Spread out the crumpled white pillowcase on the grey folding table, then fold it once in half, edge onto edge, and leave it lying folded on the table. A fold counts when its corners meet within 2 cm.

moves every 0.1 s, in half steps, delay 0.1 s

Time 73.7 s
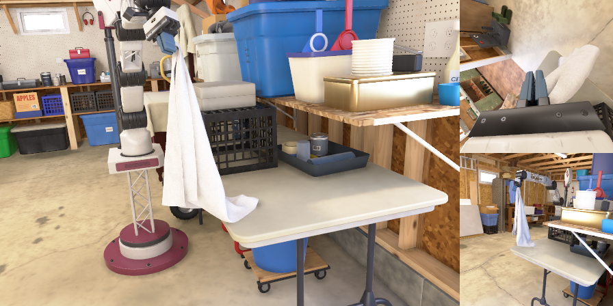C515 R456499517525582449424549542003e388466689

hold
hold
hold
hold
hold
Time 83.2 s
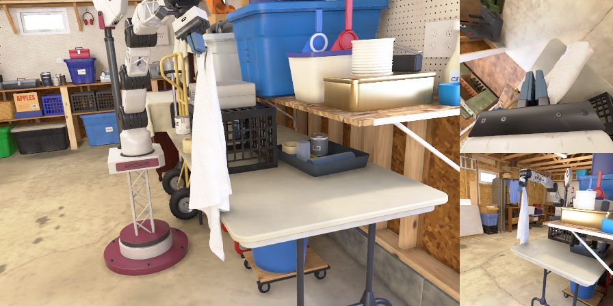C515 R477500522524587456420543542003e399474685

hold
hold
hold
hold
hold
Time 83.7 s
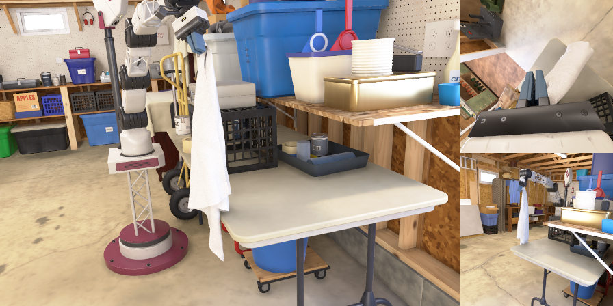C515 R477500522524587456420543542003e399474685

hold
hold
hold
hold
R509514514504500501500
R520532529507498502500
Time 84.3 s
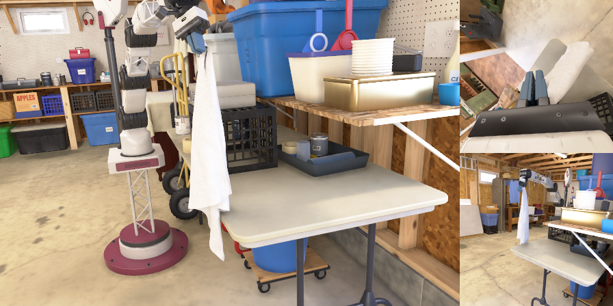C515 R478501523524587457420543543003e400474685

R533548546511498503500
R539556557514496504500
R542562562516496505500
R543566564516496505500
R543566564516496505500e519486519
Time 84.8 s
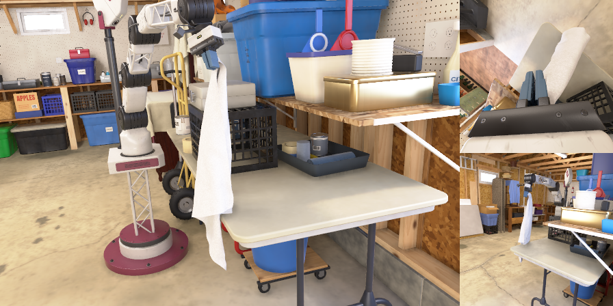C515 R488517538521593469417534545003e404471691

R543560564516494503500
R543566564516494505500
R542564562516496505500
R545564563516496505500
R543564564516496503500
